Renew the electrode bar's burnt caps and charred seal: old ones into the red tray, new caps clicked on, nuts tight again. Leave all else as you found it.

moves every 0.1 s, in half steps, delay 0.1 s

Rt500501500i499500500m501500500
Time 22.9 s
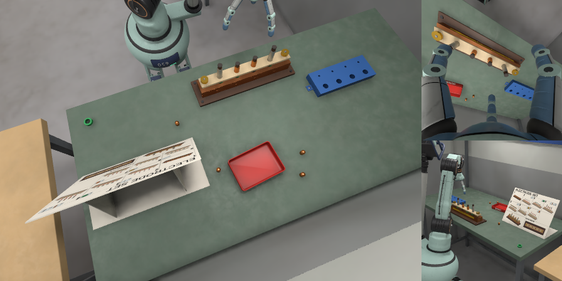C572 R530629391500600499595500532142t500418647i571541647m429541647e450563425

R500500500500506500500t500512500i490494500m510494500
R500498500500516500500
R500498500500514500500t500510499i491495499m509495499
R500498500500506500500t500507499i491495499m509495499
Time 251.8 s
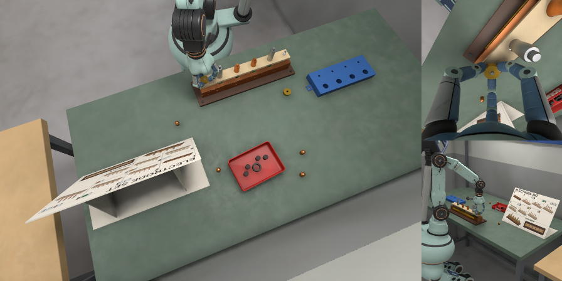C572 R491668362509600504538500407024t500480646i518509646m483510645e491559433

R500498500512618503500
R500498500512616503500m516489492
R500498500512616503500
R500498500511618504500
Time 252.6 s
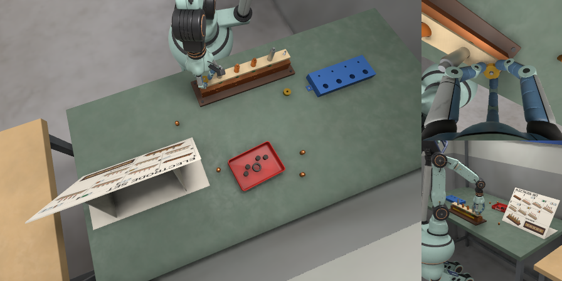C572 R492668362510599504402510484024t500480646i519504645m486514645e492559433

R500500500511618504500i476499489m510480491
R499500503512618503500i477501490m510478491
R500498504512616503500i479504491m508475490
R502500504513620505500t501516492i478507492m507473490
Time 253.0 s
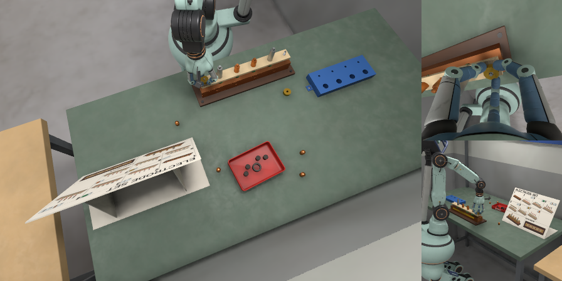C572 R491668361510599504425505566022t500481646i517500644m489518645e492559433

R502500505512612503500
R507498506507568501500t501516492i481507494
R508498503503524501500
hold
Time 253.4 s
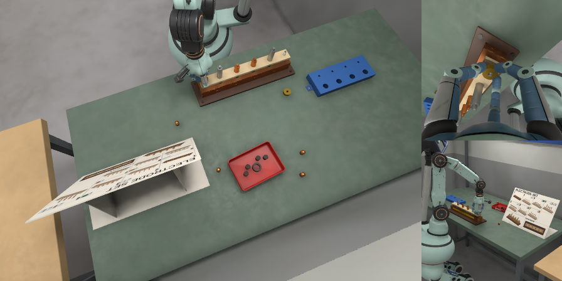C572 R490668362509599504468499595021t500480646i514506644m490518644e492559433

R507500501500502500500
hold
Rt501513494i487499494m505479493
Rt500504498i495501498m502495498
Rt500499500i501501500m499500500
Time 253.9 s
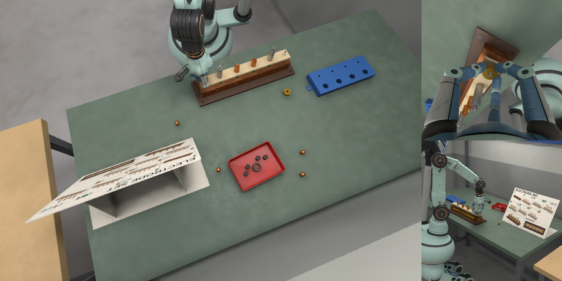C572 R491668362509600503469500595021t500480646i515506644m491518644e492559433

Rt500497500i502502500m496501500
R505500502t500495500i502503500m494501501
hold
Rt500498500
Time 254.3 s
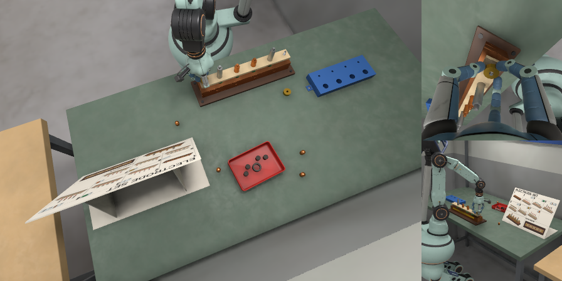C572 R491668362509600504469499595030t500476646i520508645m487520645e492559433

Rm499500500
hold
hold
R500482500
R502458499
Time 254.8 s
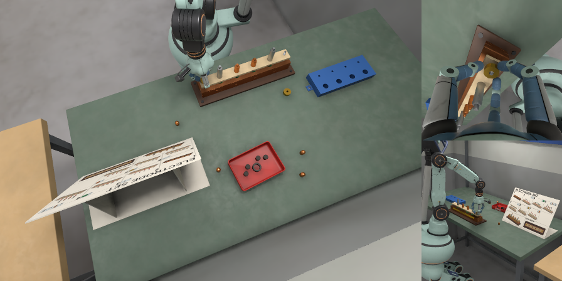C572 R491667362509599504469499595032t500475646i520509645m486520645e492559433

R511434500
R523424499500494500500t500497500i504503501m494498501
R540436496500468500500i505504501m492496501
R555458496501436502500i505504501m492496501
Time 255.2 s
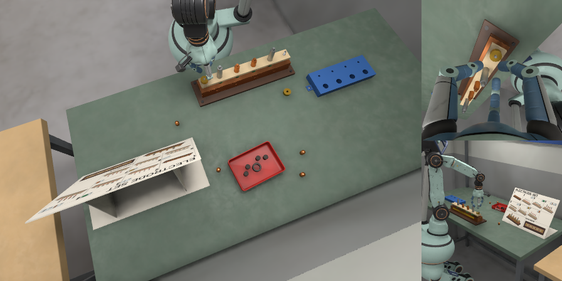C572 R497651362509600504459500591036t500472646i522512646m481518646e490559441

R566482495501414502500m494497501
R576500495498402501500
R587514495498394501500i501501501
R592524495497394499500m499499500
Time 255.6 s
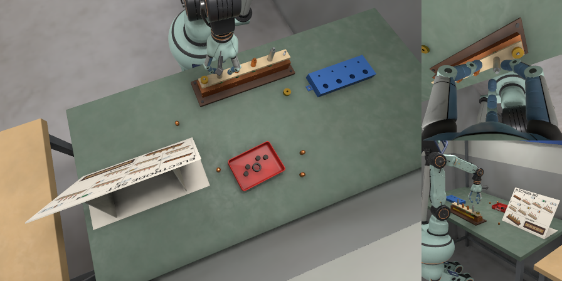C572 R511650361503600507414499550040t500472646i524514646m476515646e487558437

R594526496497396497500
R595526498497394497500
R594526496498394496500
R593526494498396496500
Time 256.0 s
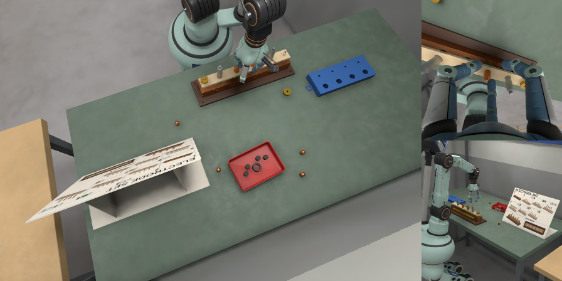C572 R534656360497600505407499462041t500472646i525514647m475514646e489560423

R592526495498396496500
R594526496498394495500
R592524495499396494500
R592526495499396494500
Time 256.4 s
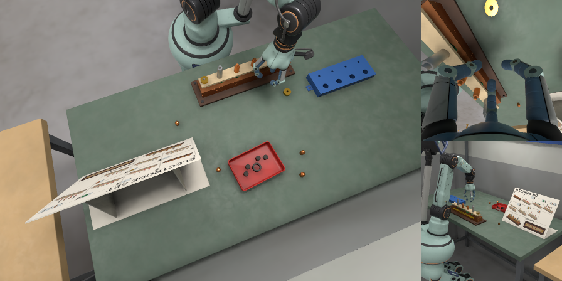C572 R552660360496600501454499411041t500472646i525514647m475514646e496562415

R589528494499396494500
R581532495501404493500
R562546497502430495500
R538558497501460497500
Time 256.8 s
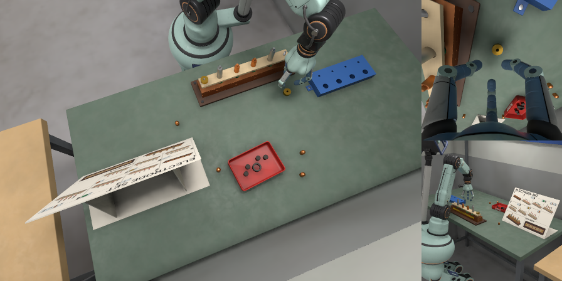C572 R572669359499600501530501405041t500472646i525514647m475514646e510567405

R516554497499482498500
R504540500
R500520500
hold
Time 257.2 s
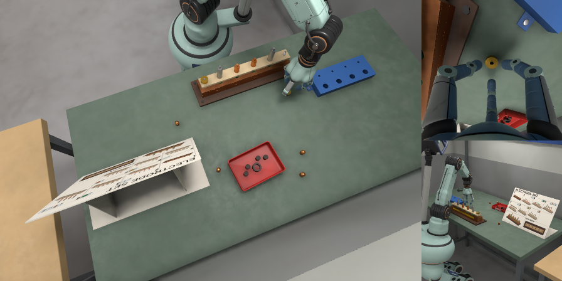C572 R574677359499600500538501407041t500472646i525514647m475514646e513570403

hold
R498500501
R498502501
R500510500
R500520500
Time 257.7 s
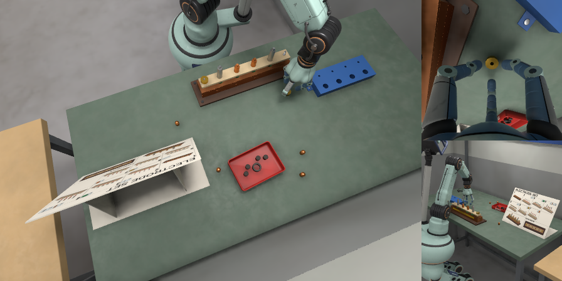C572 R574678359499600500537500407041t500472646i525514647m475514646e514570402

R500526500
R498528501
R498526501
R500520500
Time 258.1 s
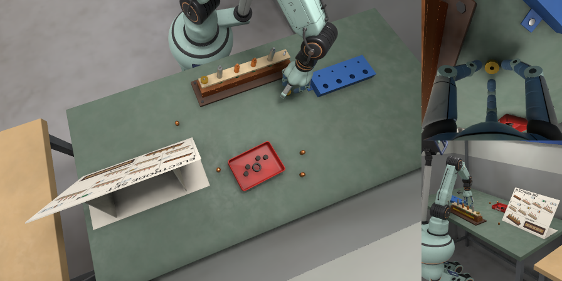C572 R574684359499600500537501407041t500472646i525514647m475514646e516571400

R500512500
hold
hold
Rt500504500i495497499m504498500
hold
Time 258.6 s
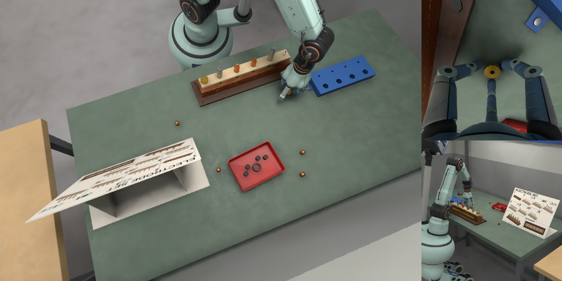C572 R574686359499600500537500407041t500472646i525514647m475514646e516572400

Rt500504500i495497500m504498500
Rt500504500i496498500m504498500
Rt500504500i496498500m504498500
Rt500504500i496497500m504498500
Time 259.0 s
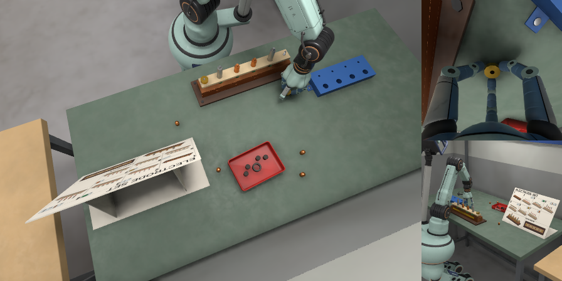C572 R574686359499600500537500407029t500477646i519511647m480512646e516572400

Rt500502500i501500500m504498500
Ri498498499m502499499
Rt500505498i492495496m507496497
Rt500507497i489494495m509494495
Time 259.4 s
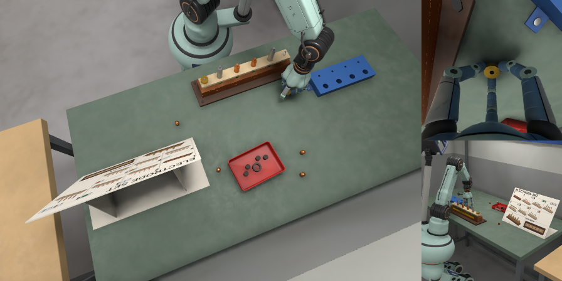C572 R574686359500600500537500407026t500479647i519511647m482511647e516572400

hold
Rt500507497
hold
hold
R500482500
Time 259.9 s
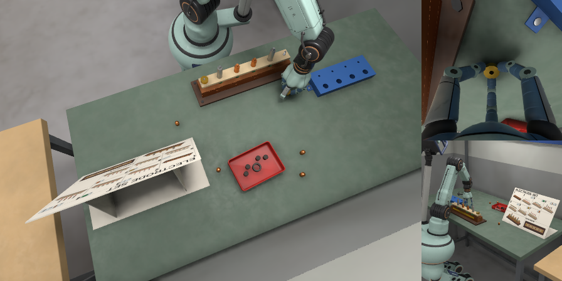C572 R574686359499600500537500407024t500479646i518510646m483510646e516572400

R501462502
R499440512500498500500
R498426520500488500500
R498436525500454500500
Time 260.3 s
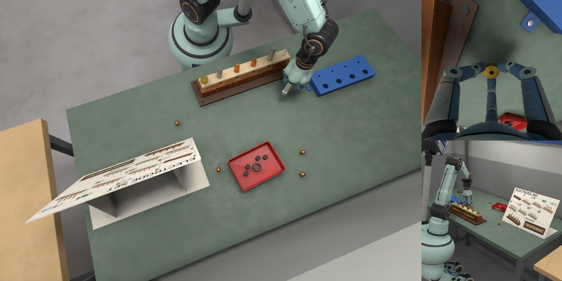C572 R574676361500600500539500408024t500479646i517510646m483510646e511568405

R498454525500420500500t500508496i489493494m510494495
R497466528500404500500t500510496i487493494m512494494
R497470532500402500500i487492494m512493494
R496472535501402502500
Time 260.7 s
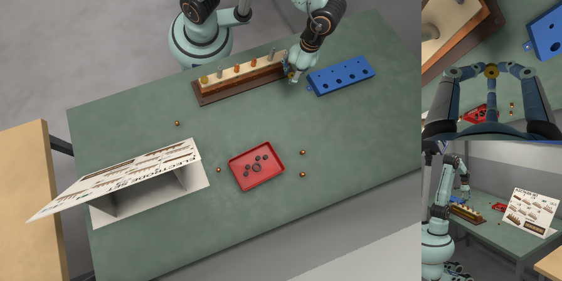C572 R573666367500600499584500446024t500480646i517510646m483510646e506565410

R495474539503404501500
R495474539502404499500
R495472539500402500500
R495472539500402500500
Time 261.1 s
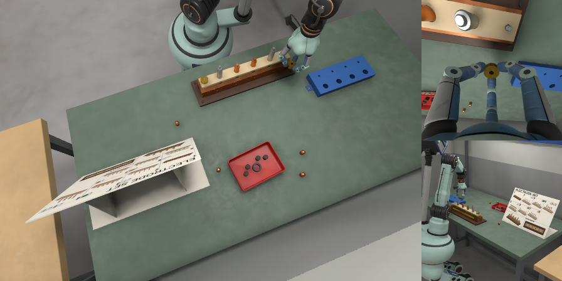C572 R572660375500600500598500517024t500480646i517510646m483510646e501562415

R495472539500402500500
R494474537500406500500
R494476537500408500500
R496480535501406502500
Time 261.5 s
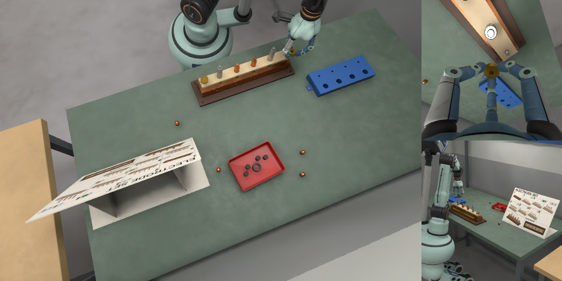C572 R571655383500600499569501573024t500480646i517510646m483510646e496561418

R497486532501410502500
R497500528502428499500
R497514523502448499500
R497528514500470500500
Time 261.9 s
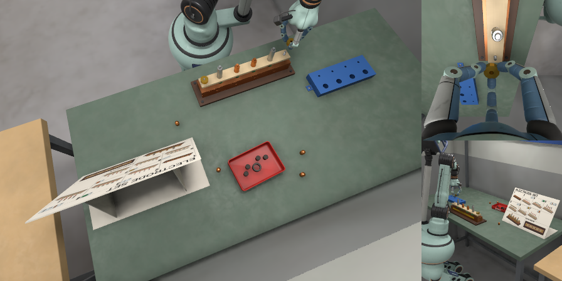C572 R569652390500600500506500600024t500480646i517510646m483510646e492560420

R498536505
R499534503
R500528500
R500514500
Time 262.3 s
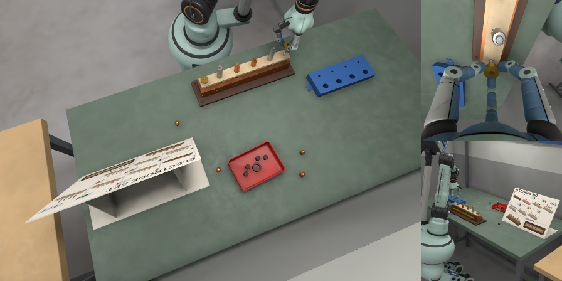C572 R569660392500600499497501600024t500480646i517510646m483510646e495561419

R500504500
hold
hold
R503500501498500501500
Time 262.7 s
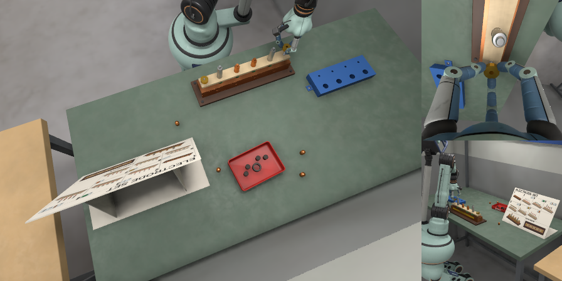C572 R569661392500600499497501600024t500480646i517510646m483510646e495561419

R504502500496500502500
R504504500
R502508499
R500510500
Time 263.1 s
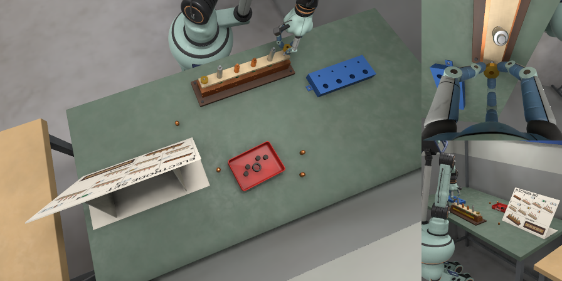C572 R570662392499600498497502600024t500480646i517510646m483510646e496561418

R498512501
R498510501
R500508500
hold
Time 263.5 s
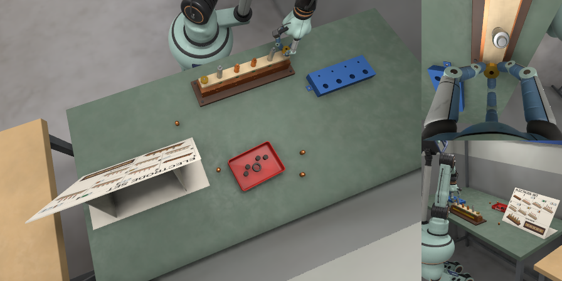C572 R570664392499600498497502600024t500480646i517510646m483510646e497561418

hold
hold
R500504500t500512495i485492492m514492493
R500510500
R500512500i484491492
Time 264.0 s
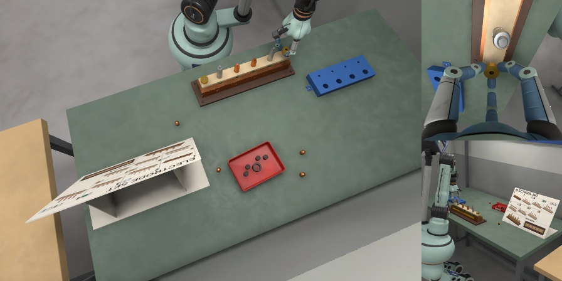C572 R570665392499600498497502600024t500480646i517510646m483510646e497561418

R500510500500508500500
R500504500498544505500
R500500500495584509500
R502500499493602510500
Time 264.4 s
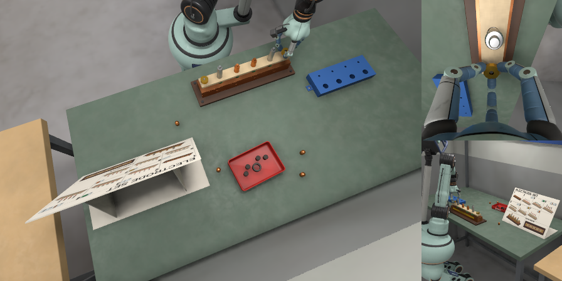C572 R570666392495600497529504596024t500480646i517510646m483510646e500562417

R500500500492606508500
R499500498491604504500
R499500498489604500500
R500500500490604498500t500512494m513490492
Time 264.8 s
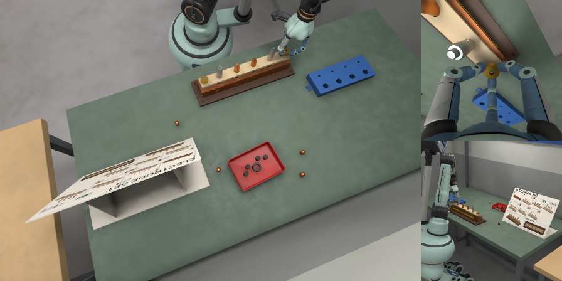C572 R570666392490599496583510554024t500480646i517510646m483510646e502562416

R498500501490606498500
R497500499490604498500
R499500498490604498500
R498500501488606499500
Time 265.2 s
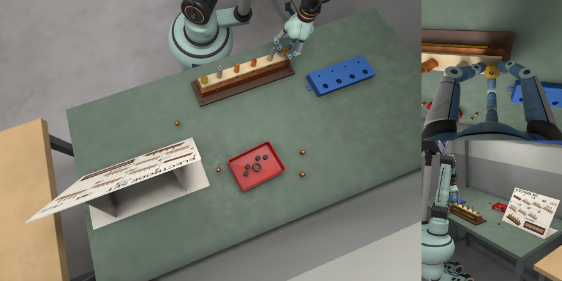C572 R570666392490599497594508467024t500480646i517510646m483510646e503562416

R498500501488604499500
R498500501488604497500
R497500499489604496500
R497500499490604498500
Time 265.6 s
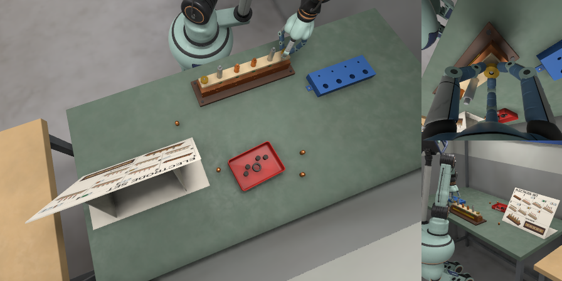C572 R570666392490599496541501409024t500480646i517510646m483510646e502562416

R500500500490604498500
R500500500488604499500
R498500501488604499500t500509496i488494494m511493494
R498502501490604498500t500503499i496498498m504498498
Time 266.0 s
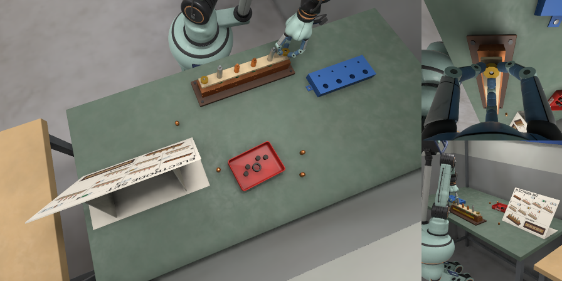C572 R570666392490599496464493407024t500480646i517510646m483510646e503562416

R498500501490590498500t500499500i501500500m499500500
R500494500498512501500t500496500i502501500m497501500
R500488500508428503500i502502500m497501500
R500486500511390504500
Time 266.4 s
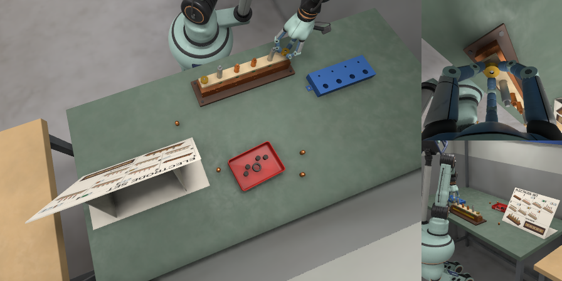C572 R570666392490599497446492416029t500477646i519511647m481511646e502562416

R500488500510384502500
R502492499512382503500i502501500m499501500
R500496500512384503500t500499501m499501500
R500500500512386503500m499501500
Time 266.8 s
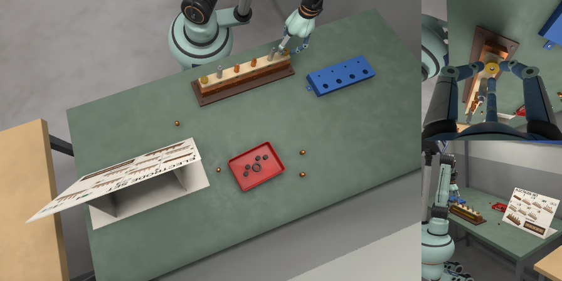C572 R570663392490599496540501409033t500476646i521512646m479512646e501562417

R500500500512384503500t500499501
R500500500512382503500
R500500500511382504500m499500500
R500500500511382504500
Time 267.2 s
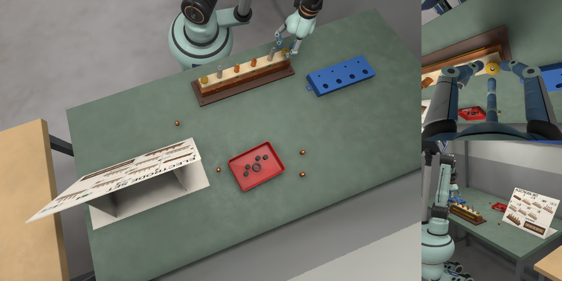C572 R570663392490599496593508464034t500475647i522513646m478513646e501562417

R500502500512386503500
R500500500512384503500
R500502500511384504500
R500508500512382503500
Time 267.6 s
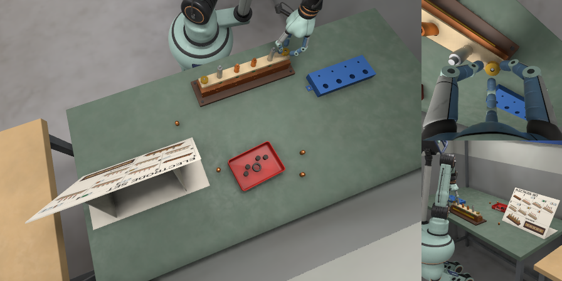C572 R570663392490599496586510549035t500475647i522513646m478513646e501562417

R500514500512384503500t500505500i496498500m504498500
R500516500512382503500
R500514500510398502500t500505500i496498500m504498500
R500508500500484500500t500503500i496497500m504498500
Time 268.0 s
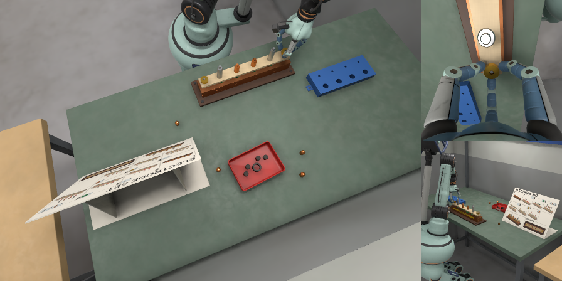C572 R570667392490599497509504600028t500479647i519511647m481511647e503562416

R500502500493570499500t500501500i500499500m501500500
R500500500489610496500t500506497i494496497m506496497
R500500500488616497500t500511495i487494494m512492494
R500500500488616497500t500514493i482492491m515489491
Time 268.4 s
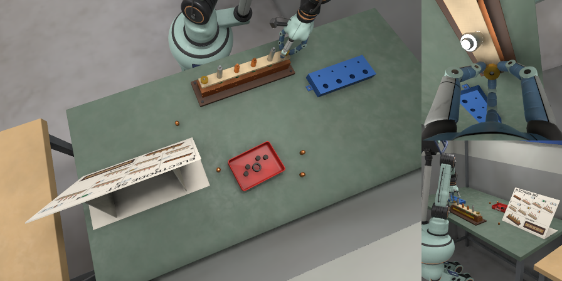C572 R570667392490599496570510571025t500480647i518509646m482511646e503562416

R500498500488616497500t500513494
R500498500489616496500i484493492
R500498500489616496500
R499498498488618497500
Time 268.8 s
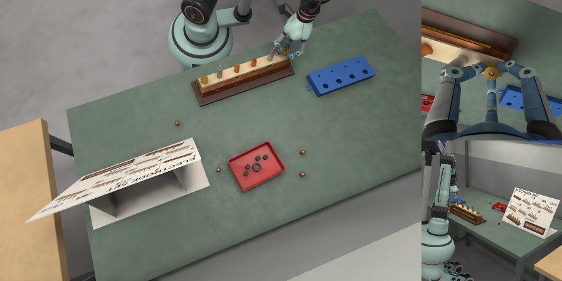C572 R570667392490599497599509490024t500481646i517509646m482510646e503562416

R499498498488618499500
R499498498488618497500
R499498498488618497500
R499498498488618497500
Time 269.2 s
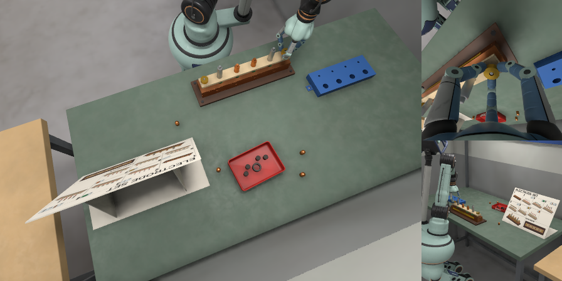C572 R570667392490599497554503416024t500481646i517509646m482510646e503562416

R499500498488616497500
R497500499488614497500
R497498499488616499500
R497500499488616499500
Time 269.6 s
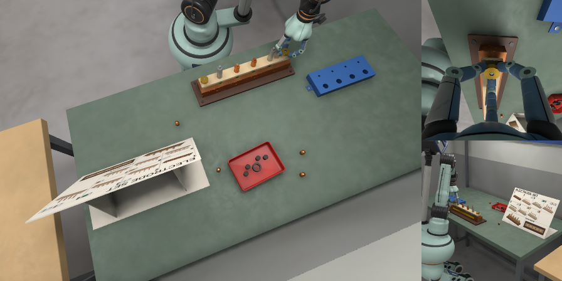C572 R570667392490599497469494405024t500481646i517509646m482510646e503562416

R497500499488618497500t500509496i488495494m511492494
R497498499488616497500t500503499i496498498m504497498
R497500499488610499500t500499500i501500500m499501500
R497500499494568501500t500497500i502501500m497502500
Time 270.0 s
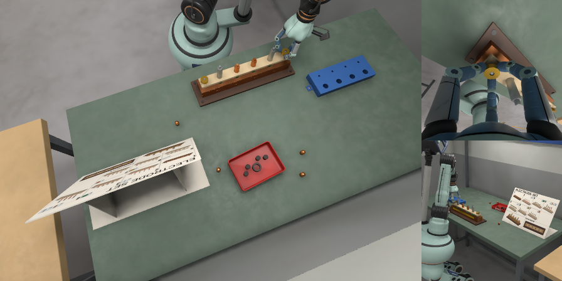C572 R570667392491600497411490455025t500480646i518510646m482510646e503562416

Rt500497500i503502500m497502500
R500500500498504501500t500498500
Rm499500500
hold
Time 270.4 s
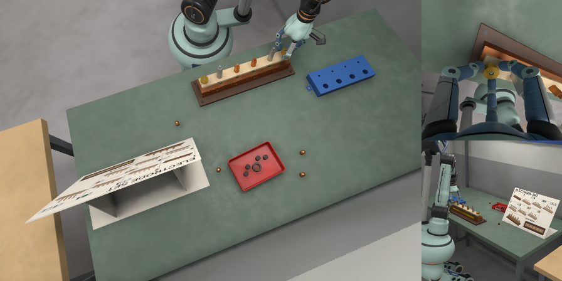C572 R570667391490599496404489473032t500476647i521511646m479512646e503562416

R500500500502492499500t500499500i501501500m499500500
R500492500505450502500
R500484500510406502500t500499500
R500484500512386503500t500499500
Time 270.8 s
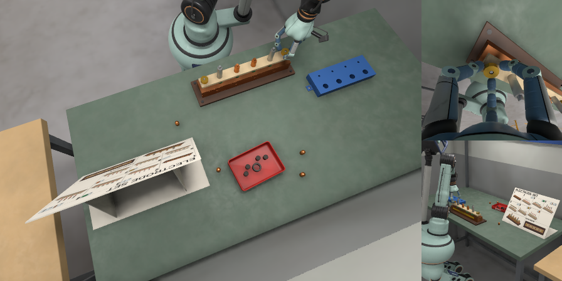C572 R570665392490599496421490440034t500475647i522512646m478512646e502562416

R500488500512384503500i500501500
R500494500512384503500
R500498500512382503500
R500500500512384501500
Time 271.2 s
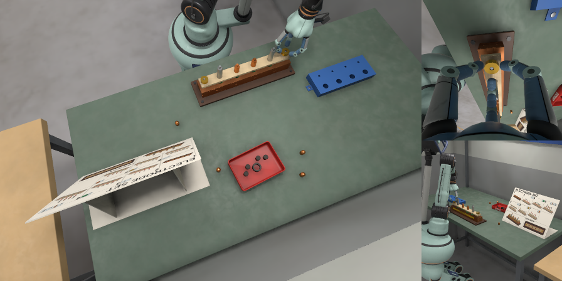C572 R570664392490599497486495401035t500475647i522513646m478512646e501562416

R500500500512382503500
R500500500511386504500
R502500499511386504500
R500500500512384503500
